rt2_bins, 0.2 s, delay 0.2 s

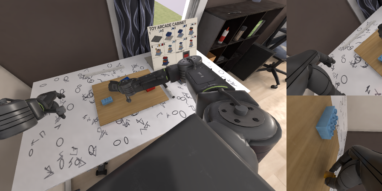R 591 -133 743, 64 -31 -70, 48 88 5, 5, tips 13 24 105, 13 47 106, 6 38 53, -8 35 48, -18 35 43. L 478 122 905, 17 -3 -99, -97 17 -17, 81, tips 12 8 104, 20 -86 105, 5 -87 105, -9 -34 55, -18 -33 50. Base. Head -33 55. Camera 114 -40 1286, 48 -32 -82, -55 -84 0

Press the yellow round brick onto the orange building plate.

0 128 128 128 126 125 129 255 128 128 128 128 128 128 128 128 128 128 128 128 128 128 128 128 128 128 128 128 128 0 128 128 128 128 128 128 128 128 128 128 128 128 128 128 128 128 128 128 128 128
